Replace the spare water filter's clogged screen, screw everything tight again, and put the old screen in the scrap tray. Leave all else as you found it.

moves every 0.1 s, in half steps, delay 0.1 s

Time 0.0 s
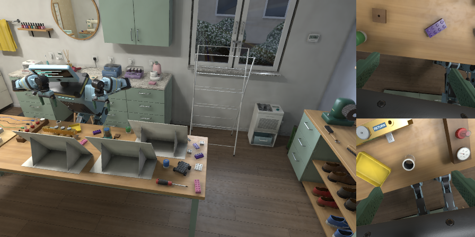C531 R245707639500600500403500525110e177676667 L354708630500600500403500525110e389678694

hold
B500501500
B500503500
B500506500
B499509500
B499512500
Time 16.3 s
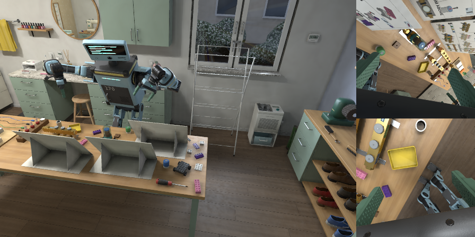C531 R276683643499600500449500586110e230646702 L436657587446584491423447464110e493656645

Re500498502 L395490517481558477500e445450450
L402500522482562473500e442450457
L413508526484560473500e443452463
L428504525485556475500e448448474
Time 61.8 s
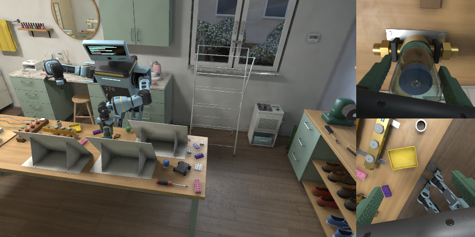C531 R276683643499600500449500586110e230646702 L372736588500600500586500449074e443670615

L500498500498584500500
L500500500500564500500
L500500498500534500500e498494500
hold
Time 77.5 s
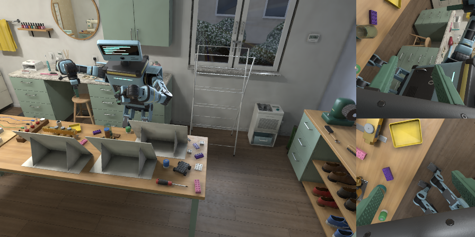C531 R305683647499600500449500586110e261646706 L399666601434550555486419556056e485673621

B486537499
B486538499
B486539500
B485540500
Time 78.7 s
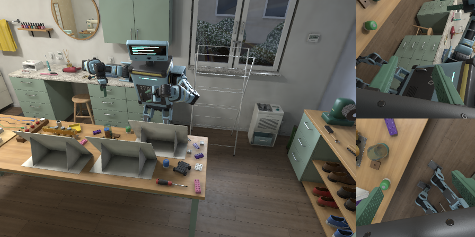C531 R356683653499600500450500586110e309646712 L449666606434550556486419557056e533673626

B488533499
B489531499
B489528500
B490526500
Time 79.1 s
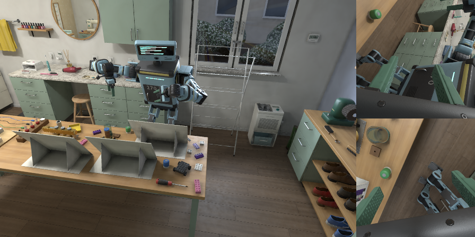C531 R371683655499600500450500586110e325646714 L464666608434550556486419557056e548673627

B491524499
B493521499
B493517500
B494515500
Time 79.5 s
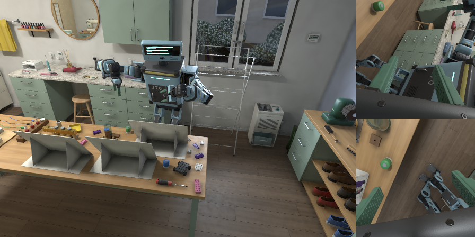C531 R383683656499600500450500587110e337646716 L476666609434550556486419557056e561673629

B495512500
B497509500
B498505500
hold
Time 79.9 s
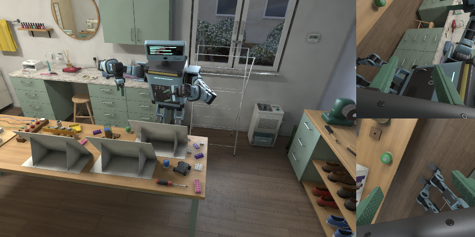C531 R388683657499600500450500587110e342646716 L481666610434550556486419557056e565673629

B500501500
B500502500
B500504500
B500506500
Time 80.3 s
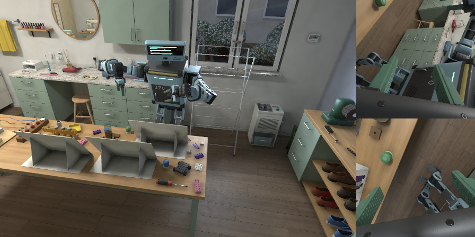C531 R388683657499600500450500587110e342646716 L481666610434550556486419557056e566673629

B500508500
B500510500
B500511500
B500512500
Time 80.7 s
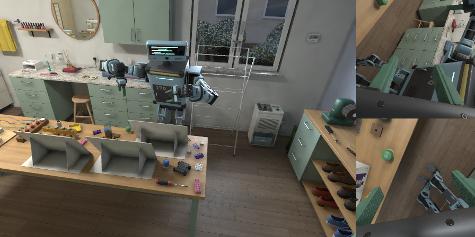C531 R392683656499600500450500587110e346646715 L485666609434550556486419557056e570673628

B500514500
B500516500
B500517500
B500518500
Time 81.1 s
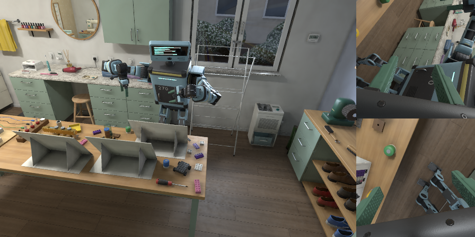C531 R397683655499600500450500587110e351646714 L490666607434550556486419557056e575673627

B500520500
B500522500
B500523500
B500525500
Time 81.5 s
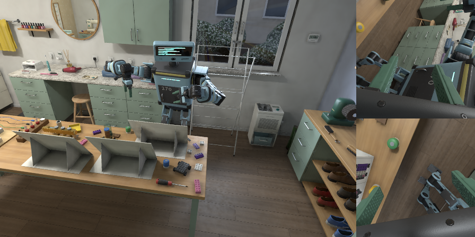C531 R406683652499600500450500587110e362646711 L500666605434550556486419557056e585673624

B500526500
B500527501
B500528501
B500530500
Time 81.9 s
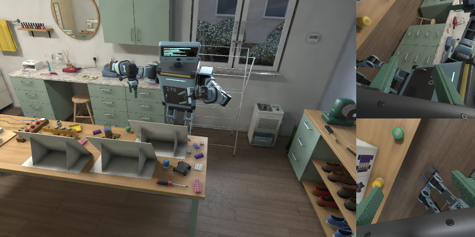C531 R416683649499600500450500587110e370646709 L509666602434550556486419557056e594673622

B500531500
B500532500
B500533500
B500534500
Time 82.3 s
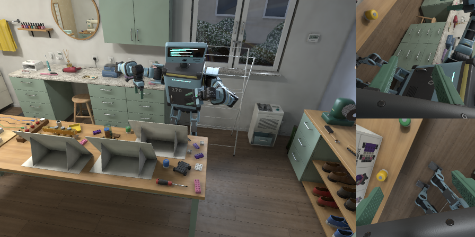C531 R430683646499600500450500586110e386646705 L524666599434550556486419557056e610673618

B500535500
B500536500
B500537501
B500537501
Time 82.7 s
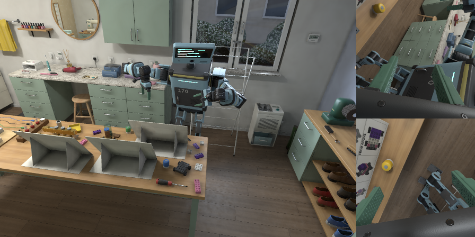C531 R445683642499600500450500586110e401646701 L539666595434550556486419557056e625673614

B500539500
B500539500
B500539500
B500540500
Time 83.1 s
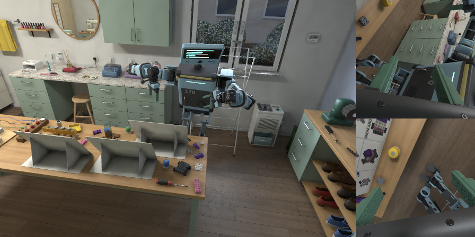C531 R459683638499600500450500586110e413646697 L553666591434550556486419557056e637673611

B500540500
B500541501
B500541501
B500542500
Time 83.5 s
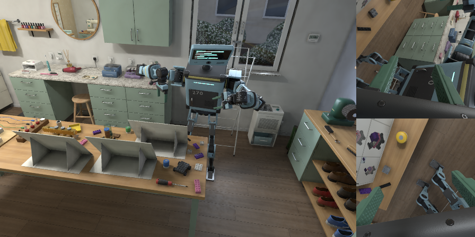C531 R476683634499600500450500586110e430646693 L570666587434550556486419557056e654673606

B500542500
B500542500
B500541500
B500541500
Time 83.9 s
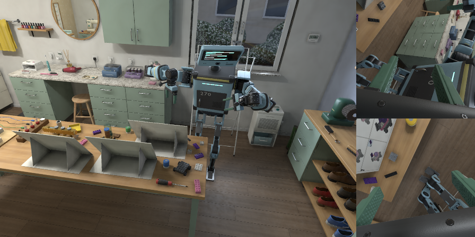C531 R496683628499600500450500586110e452646687 L590666582434550556486419557056e676673601

B500541501
B500541501
B500541500
B500541500
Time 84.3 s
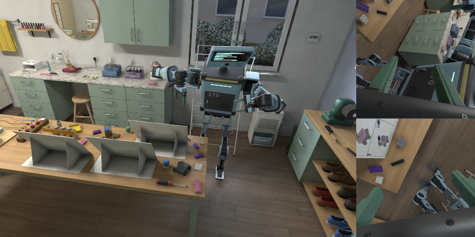C531 R511683624499600500449500586110e465646684 L605666578434550556486419557056e689673598

B500540500
B500540500
B500539500
B500538501
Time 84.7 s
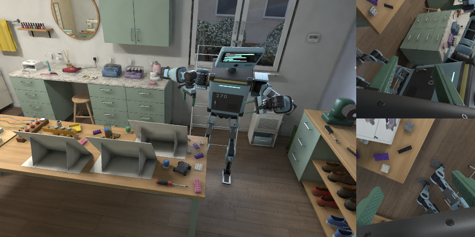C531 R530683620499600500449500586110e486646678 L624666573434550556486419557056e710673592

B500538501
B500538500
B500537500
B500535500
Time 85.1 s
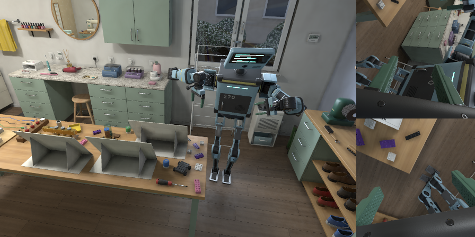C531 R546683615499600500449500586110e501646674 L640666569434550556486419557056e726673588

B500534500
B500534500
B500533500
B500531501
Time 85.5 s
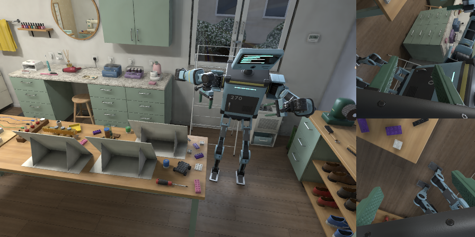C531 R558683612499600500449500586110e512646671 L652666566434550556486419557056e736673586

B500530501
B500529500
B500528500
B500527500
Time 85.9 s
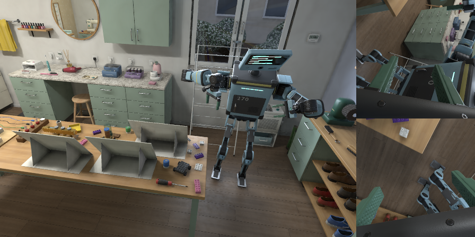C531 R571683609499600500449500586110e525646668 L665666562434550555486419556056e749673583

B500525500
B500524500
B500522500
B500521500
